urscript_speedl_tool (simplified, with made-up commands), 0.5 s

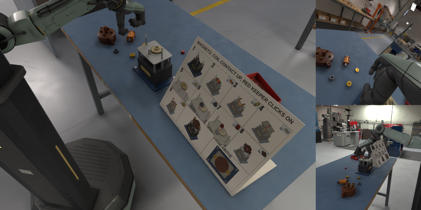R -120 572 874, 0 100 1, 60 -1 80, 18, tips 22 30 129, 23 82 130, 8 52 89, -14 49 80. Base. Camera 738, -1 77 64, 100 2 0

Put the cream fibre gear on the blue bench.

speedl(in_tool([-0.207, -0.003, -0.020, 0.01, 0.00, -0.63]), a=5)
rq_move(214)
set_thumb([0.000, 0.000, 0.000])
set_index([0.000, 0.000, 0.000])
set_middle([0.000, 0.000, 0.000])
set_ring([0.000, 0.000, 0.000])
set_base([0.000, 0.000, 0.000])
